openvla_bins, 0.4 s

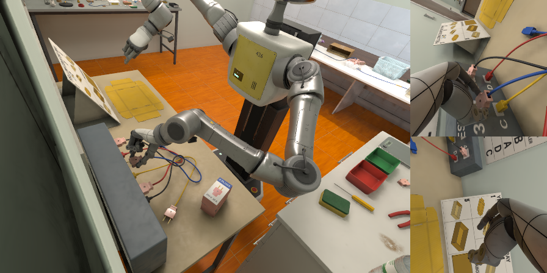R -338 -354 956, -63 42 65, -34 61 -72, 30, tips 13 19 134, 16 83 135, 7 47 80, -11 43 71. L -228 76 692, -51 81 29, 66 59 -47, 16, tips 15 -29 134, 18 -72 135, 7 -49 67, -12 -47 60. Base. Camera 686, 14 -73 -67

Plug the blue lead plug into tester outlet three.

128 128 128 128 128 128 73 128 128 128 128 128 128 128 128 128 128 128 128 123 130 125 128 128 128 1 128 128 128 128 128 128 128 128 128 128 128 128 128 128 128
